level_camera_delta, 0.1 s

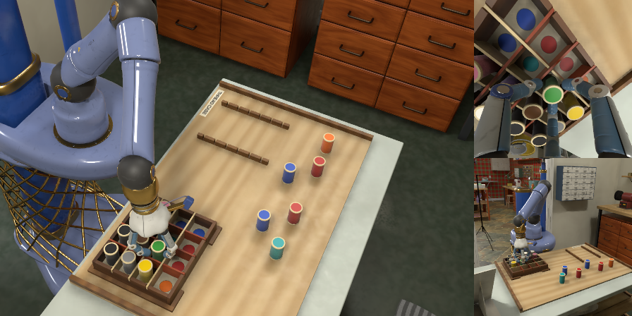R -116 1107 687, 14 99 -8, -16 -6 -98, 37, tips 0 -28 145, 22 12 146, -24 13 146. Base. Camera 1172, 4 75 66, 100 -6 0

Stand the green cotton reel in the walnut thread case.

R499495500500500500501t500499500i500500500m499500500 B500500500
